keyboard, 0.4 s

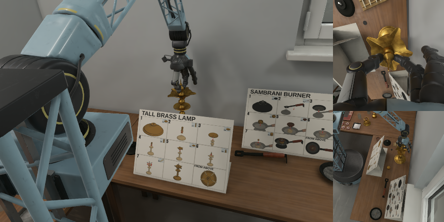R 39 522 1131, -1 100 -1, 55 1 84, 24, tips 0 -24 176, 30 94 176, 0 23 178, -30 95 177. Camera 805, -4 50 86, 100 7 0

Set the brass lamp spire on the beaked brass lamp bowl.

> a1 s1 k1 e39 l1 x15
